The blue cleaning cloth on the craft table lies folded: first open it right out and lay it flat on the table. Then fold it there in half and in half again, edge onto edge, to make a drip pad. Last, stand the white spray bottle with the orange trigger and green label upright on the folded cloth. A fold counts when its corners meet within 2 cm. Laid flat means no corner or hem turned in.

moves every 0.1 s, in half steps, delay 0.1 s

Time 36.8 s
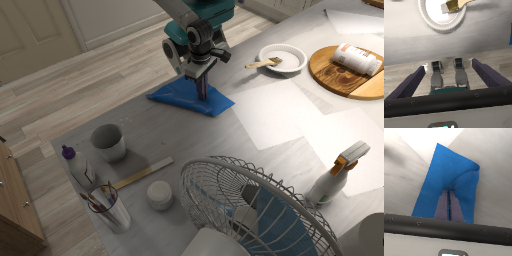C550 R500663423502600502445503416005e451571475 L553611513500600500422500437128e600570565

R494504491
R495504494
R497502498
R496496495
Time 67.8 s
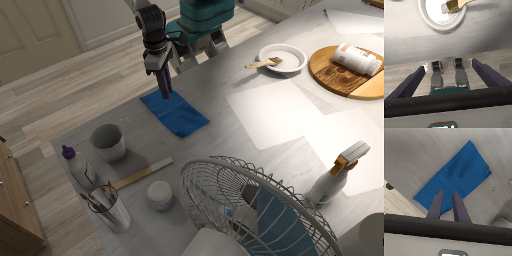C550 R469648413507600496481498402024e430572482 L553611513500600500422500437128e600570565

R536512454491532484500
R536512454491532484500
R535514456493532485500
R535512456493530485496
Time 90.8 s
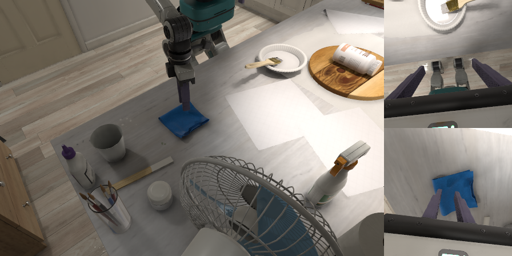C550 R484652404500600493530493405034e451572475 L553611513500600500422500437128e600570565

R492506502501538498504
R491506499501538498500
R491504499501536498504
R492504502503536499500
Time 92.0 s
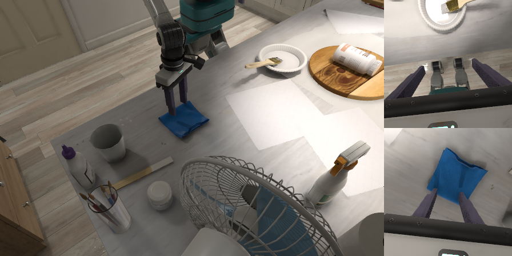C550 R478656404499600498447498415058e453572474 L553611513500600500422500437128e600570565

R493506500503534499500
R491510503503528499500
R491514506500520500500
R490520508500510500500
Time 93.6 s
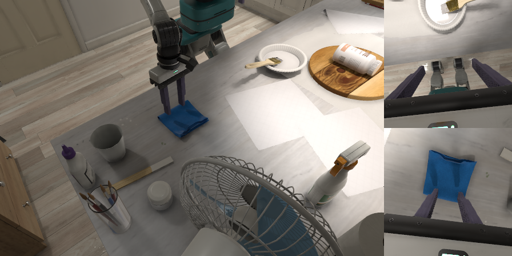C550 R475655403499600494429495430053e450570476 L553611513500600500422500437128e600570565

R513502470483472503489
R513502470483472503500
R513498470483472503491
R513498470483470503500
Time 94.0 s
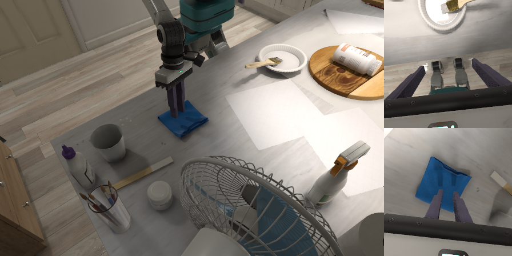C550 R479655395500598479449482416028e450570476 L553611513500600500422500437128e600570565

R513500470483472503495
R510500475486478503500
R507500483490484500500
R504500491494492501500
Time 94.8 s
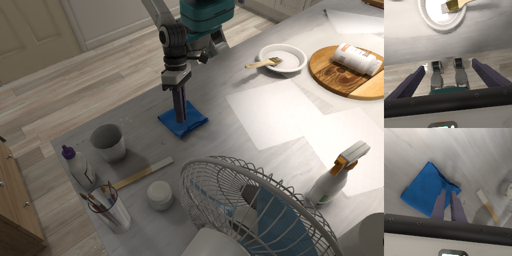C550 R482655388503594466472468410014e448570476 L553611513500600500422500437128e600570565

R500520490
R499526484
R499526477
R497518473
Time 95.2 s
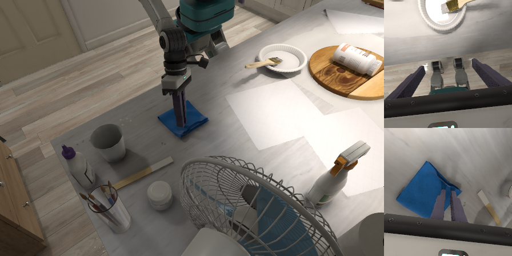C550 R482658386504594466471468410014e449573475 L553611513500600500422500437128e600570565

R495506472
R493500471
R494500469
R495502472500500500500
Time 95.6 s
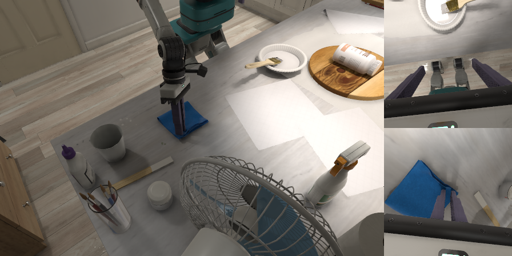C550 R481660380504594466471468410014e453579471 L553611513500600500422500437128e600570565

R495502475
R497502483
R498502492498500499500
R498488499493502495500
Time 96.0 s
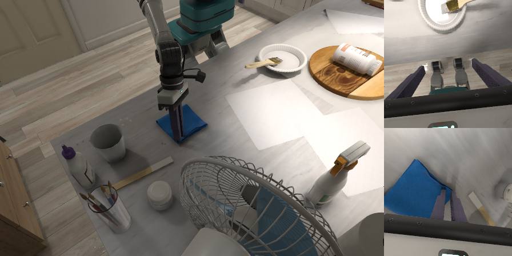C550 R480661375504594466471469410014e457584469 L553611513500600500422500437128e600570565

R498472503490506490500
R497454508487510484500
R495448511485512475505
R494456513489510470500
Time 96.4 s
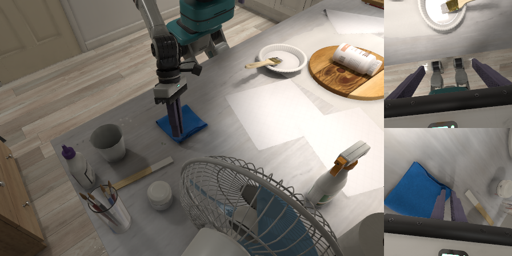C550 R479656375507592461467465412014e449578472 L553611513500600500422500437128e600570565

R496468512493506468509
R495472511494506467500
R494472513495506465509
R494472513495506465500
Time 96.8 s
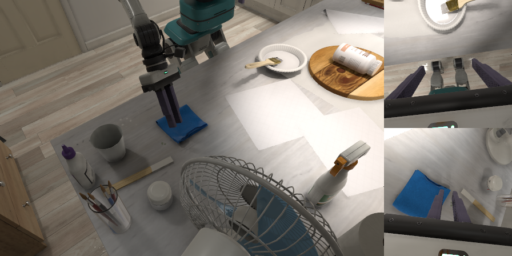C550 R478647378527583451451468419023e432575479 L553611513500600500422500437128e600570565

R493472510494506467504
R493472510494504467500
R492472512494504467504
R489470512494506467500
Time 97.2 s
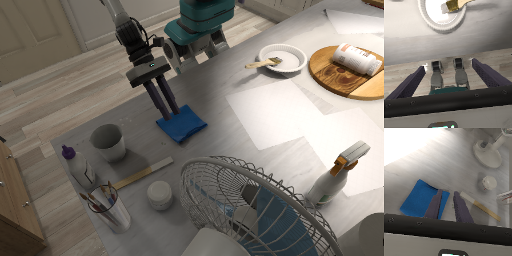C550 R477641380543573447442477422030e417582486 L553611513500600500422500437128e600570565

R495470514495504468504
R510478514498500472500e474524521
R500482507496502478500e490470518
R483480503495506482500e488470521
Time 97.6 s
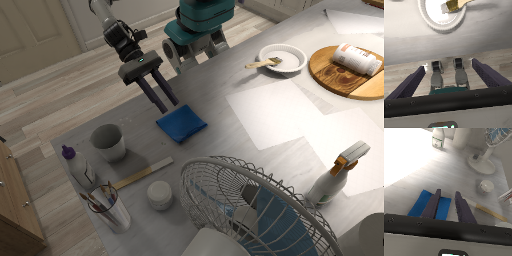C550 R476635383558558443435490424038e407593492 L553611513500600500422500437128e600570565

R485480504497506483500
R492486504498504482500
R495490504497502486500
hold
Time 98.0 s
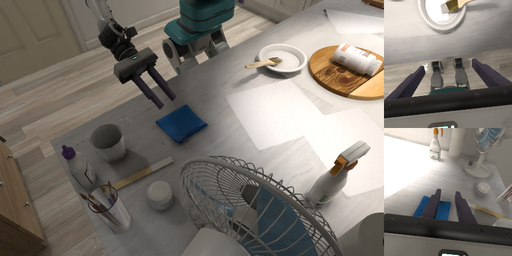C550 R474630385564546439431498427038e404590496 L553611513500600500422500437128e600570565

hold
hold
R500500500
R499498497498500499500
R498492489496504495500
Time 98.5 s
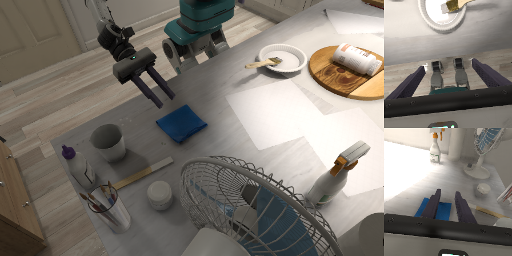C550 R474630385565544438431500427038e403591496 L553611513500600500422500437128e600570565

R495484475492510490500
R493476464489514485500
R488472453485518480500
R482468444481524478500
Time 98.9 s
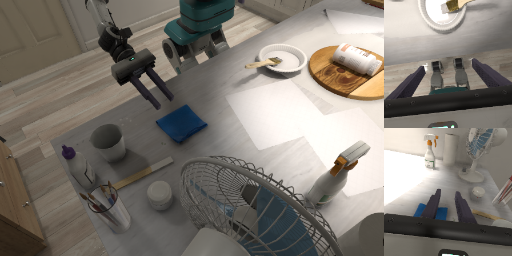C550 R473626380564535432427501432038e403594496 L553611513500600500422500437128e600570565

R477468438480530476500
R470472434483536476500
R466482433485542475500
R463492438489544478500
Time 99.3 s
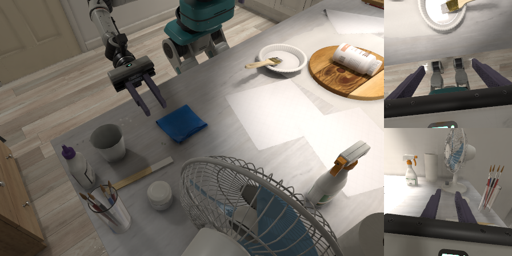C550 R468620366551514415414507449038e405603493 L553611513500600500422500437128e600570565

R464504443495546482500
R471518451503548485500e539536464
R483530464508546488500
R494534477513542495500
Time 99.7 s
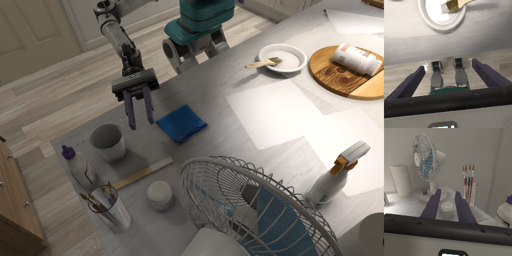C550 R460621354521506402404519481038e411612486 L553611513500600500422500437128e600570565

R505542489521538498500e556518461
R519540501523534501500e558504462
R527536514525530505500e559500463
R531530522529526508500e555492470
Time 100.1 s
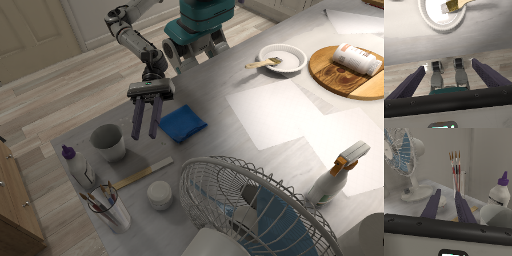C550 R462629351492519402403521512038e423616478 L553611513500600500422500437128e600570565

R532522527528520509500e554488471
R532512532525516510500e546486478
R529508532522512510500e537484484
R522504528518508510500e531488487
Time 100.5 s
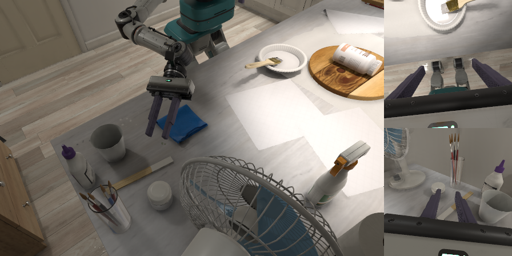C550 R469634357475537411405510531038e434614472 L553611513500600500422500437128e600570565

R519502522514506507500e527490489
R513500516511504505500e520490492
R506498509e507492497
hold
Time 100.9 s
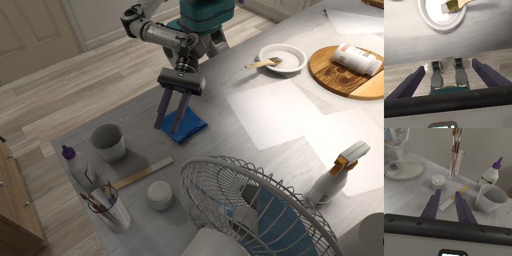C550 R473635362468545417407500536038e440611470 L553611513500600500422500437128e600570565

hold
hold
hold
R497514498500508500508
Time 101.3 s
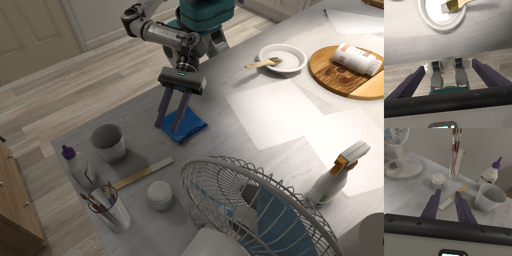C550 R473635362468545417407500536038e440611470 L553611513500600500422500437128e600570565

R492530494500516500522
R491548492500524500500
R488558489500530500522
R488562489500532500500
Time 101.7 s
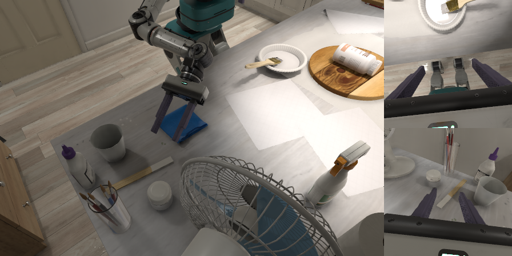C550 R472641361459545421411500546060e447613468 L553611513500600500422500437128e600570565

R488560489500532500507
R491550492500526500500
R495536497500518500500
R497518501500510500500
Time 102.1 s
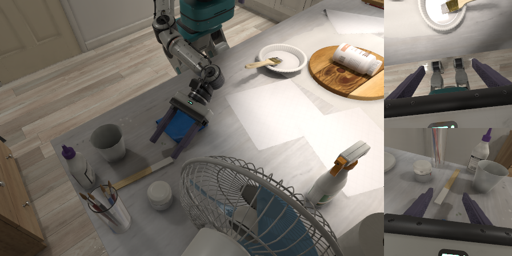C550 R469655359441546434425500567080e467617467 L553611513500600500422500437128e600570565

hold
hold
R501500498
hold
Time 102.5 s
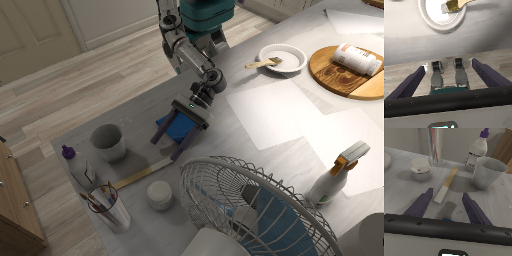C550 R469656359439546435427500569080e473618468 L553611513500600500422500437128e600570565

hold
R498508499500500500506
R499516497
R499520497
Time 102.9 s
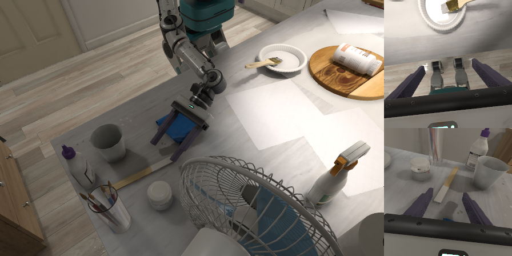C550 R468657358439546435427500569080e474618468 L553611513500600500422500437128e600570565

R499518497
R499514497
R499510497
R498506499
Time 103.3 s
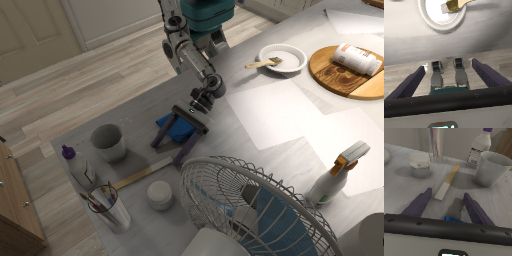C550 R468661358439546435427500569086e478619469 L553611513500600500422500437128e600570565

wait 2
R498504499500500500482
R498504499500500500464
hold
R497504498
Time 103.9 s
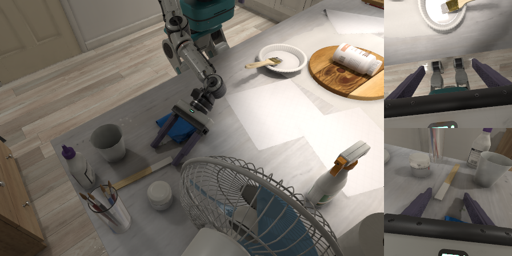C550 R469660358439545435427500569078e478619469 L553611513500600500422500437128e600570565

hold
hold
hold
R498504499501500498484
hold
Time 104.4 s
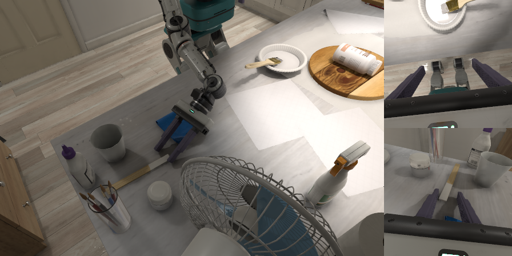C550 R468660358439545435427500569050e479619469 L553611513500600500422500437128e600570565

R498504499
R498504499500498500466
hold
hold
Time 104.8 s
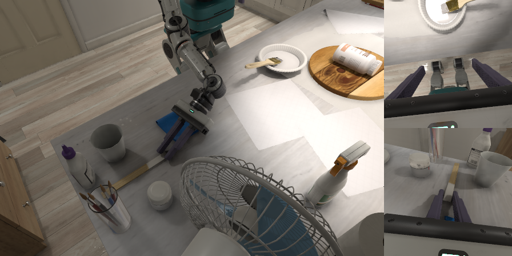C550 R468660358439545435427500568022e477619469 L553611513500600500422500437128e600570565

hold
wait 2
R498502499
R500492500
R501480503
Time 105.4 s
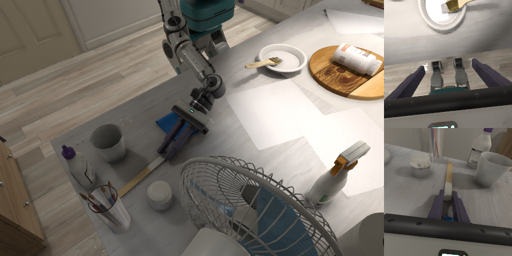C550 R468660358439545435427500568021e477619469 L553611513500600500422500437128e600570565

R504462505
R508454506
R507460505
R505472503
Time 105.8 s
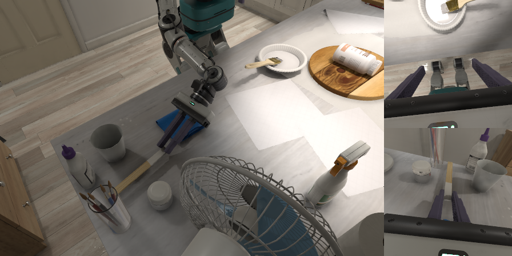C550 R469654359439545435427500568021e473617468 L553611513500600500422500437128e600570565

R502486501
hold
R500498500
hold
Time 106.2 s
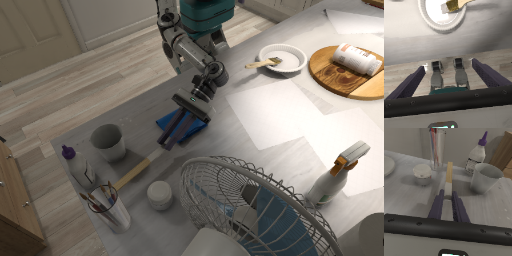C550 R470650359439545435427500568021e472615467 L553611513500600500422500437128e600570565

hold
R512484508
R526464518500498500500
R541442528500494500500
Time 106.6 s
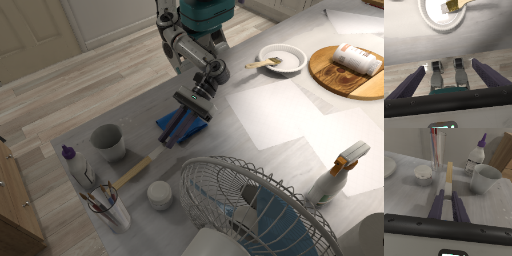C550 R472647360439545435427500568021e471615467 L553611512500600500422500437128e600570565

R553430536500492500500
R564434541500490500500
R574444541499484502500e492480497
R585462542499476502500e487482498
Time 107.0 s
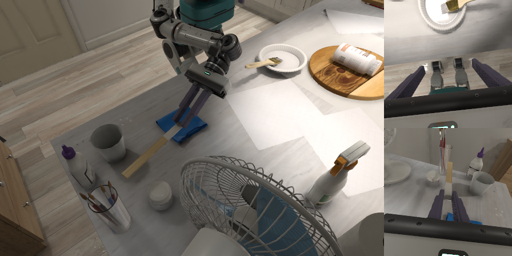C550 R485633368445545430421500562021e467611466 L553611513500600500422500437128e600570565

R593478542500468500500e484496499
R598488541503466499500e493502500
R603492541503466499500
R604492543500464500500
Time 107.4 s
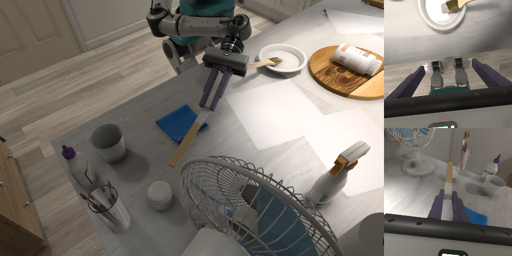C550 R505628378463545419409500542021e464609466 L553611513500600500422500437128e600570565

R604494543500464500500
R603500541500464500500
R601504540500464500500
R595508539500464500500
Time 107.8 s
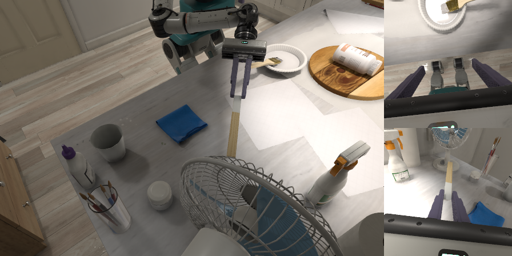C550 R528627387487545412401500515021e466610466 L553611513500600500422500437128e600570565

R592512536501464498500
R591518533500464500500e502504501
R589524530500464500500
R584528519500466500500
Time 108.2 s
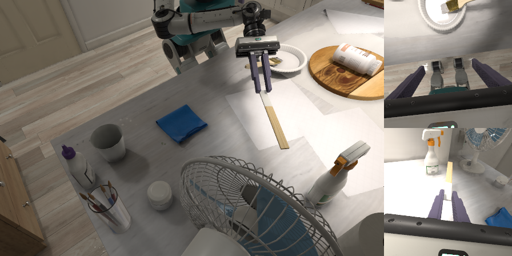C550 R549630395511545411401500488021e468611466 L553611513500600500422500437128e600570565

R580534504503468499500
R577546483504480501500
R574554463504494501500
R568560450504500501500
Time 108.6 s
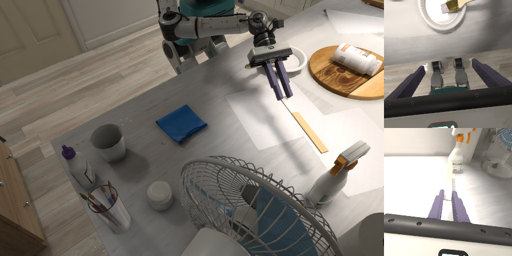C550 R567639394526547416405500470021e474614467 L553611513500600500422500437128e600570565

R560558444506500502500
R546548451504500501500
R531532465503500499500
R512516482
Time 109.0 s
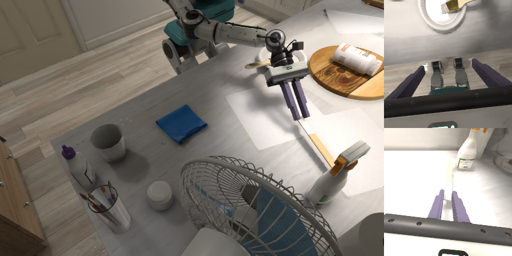C550 R579651383526551418405500470021e493616473 L553611513500600500422500437128e600570565

R502504494
hold
hold
R497504493
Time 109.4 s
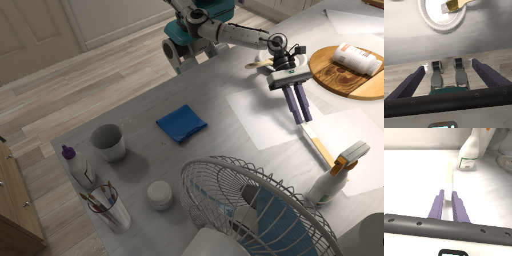C550 R580652382526551418405500470021e497617475 L553611513500600500422500437128e600570565

R497508486500502500500
R498514479
R498516474498504499500
R496514478498508499500
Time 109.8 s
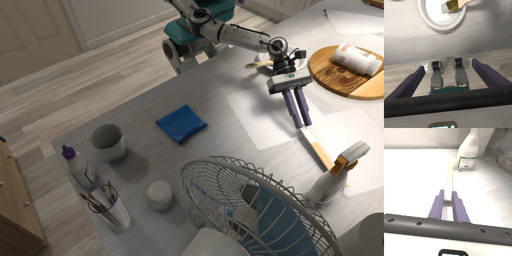C550 R579654378525551418404500471021e500617476 L553611513500600500422500437128e600570565

R492510487497512501500
R486504500499516502500
R478502507500520500500
R478500511500522500500
